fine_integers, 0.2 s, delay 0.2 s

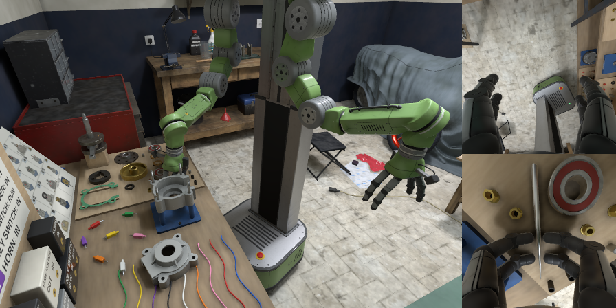R 465 -63 8, 6 -9 -99, -84 -54 0, 12, tips 19 -14 130, 18 14 130, -18 14 130, -18 -14 130. L 114 573 127, 0 0 -100, 85 -53 0, 126, tips 18 74 147, 18 -74 147, -18 -74 147, -18 74 147. Base. Camera 864 680 645, -58 -62 -52, -73 69 -1
46500,-6268,809,27131,-14732,1413,1230,1862,-1427,13030,1842,1402,13042,-1842,1446,13014,-1842,-1422,13015,11426,57304,12684,-27423,-15300,-54,12610,1842,7400,14657,1842,-7408,14654,-1842,-7408,14653,-1842,7407,14654,0,0,0

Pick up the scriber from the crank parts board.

46489,-6133,1293,27194,-14765,1257,1409,1860,-1455,13028,1842,1464,13093,-1842,1619,13128,-1842,-1612,13083,11437,57295,12683,-27425,-15300,-57,12610,1842,7402,14657,1842,-7410,14652,-1842,-7410,14652,-1842,7410,14652,10,0,-1
